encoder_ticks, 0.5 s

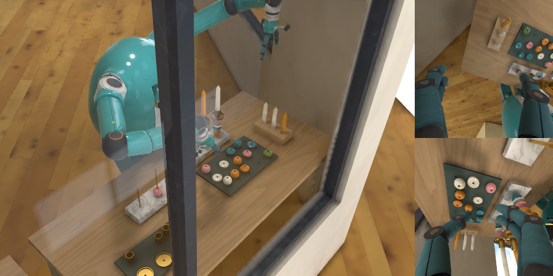R joints 81 74 -71 118 106 -62 -124, 398 -143 188, -1 42 -91, -100 -3 0, 44, tips 0 -31 146, 12 30 146, -12 30 147. L joints 94 81 -52 89 -76 115 -56, 445 367 397, 0 0 -100, 0 -100 0, 126, tips 0 75 145, 12 -74 147, -12 -74 147. Torso joints 480. Base. Camera 963 -1331 1432, -32 67 -67, 90 44 1
2971,2894,1245,3394,3250,1341,638,44,0,-31,146,12,30,146,-12,30,147,3117,2969,1459,3059,1180,3358,1416,126,0,75,145,12,-74,147,-12,-74,147,480,0,0,2048

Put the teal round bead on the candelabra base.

3011,2727,1202,3344,3139,1370,807,44,0,-31,146,12,30,146,-12,30,147,3117,2970,1459,3060,1180,3359,1417,126,0,75,145,12,-74,147,-12,-74,147,479,0,0,2048
